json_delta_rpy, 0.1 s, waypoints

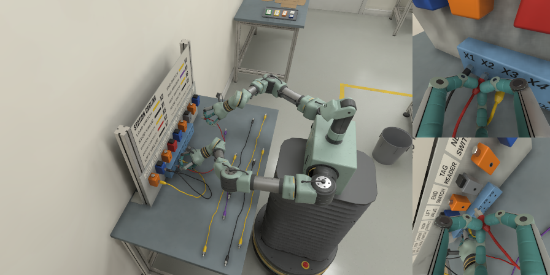R 647 -135 208, 74 10 -67, -66 -9 -74, 9, tips 0 -7 129, 15 6 133, -13 6 133. L 720 111 56, 76 43 -49, 64 -64 43, 8, tips 0 6 129, 14 -7 133, -14 -6 133. Base. Camera 265 911 1299, 23 -62 -75, -95 -31 -3

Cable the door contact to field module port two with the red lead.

{"right": {"position": {"x": 0.2, "y": -0.2, "z": -0.3}, "grip": 0.00, "thumb": {"thumb_x": 0.0, "thumb_y": 1.3, "thumb_z": 0.1}, "index": {"index_x": -10.5, "index_y": -4.3, "index_z": -7.0}, "middle": {"middle_x": 9.1, "middle_y": -3.9, "middle_z": -6.2}}, "left": {"position": {"x": 3.4, "y": -1.7, "z": 2.1}, "rotation": {"roll": -0.6, "pitch": -4.0, "yaw": -6.4}, "grip": 0.00, "thumb": {"thumb_x": 0.0, "thumb_y": -10.0, "thumb_z": -6.9}, "index": {"index_x": -21.0, "index_y": 11.9, "index_z": -18.0}, "middle": {"middle_x": 22.0, "middle_y": 11.0, "middle_z": -18.0}}, "base": {"forward": 0.1, "left": -0.3, "turn_left": 0.0}}
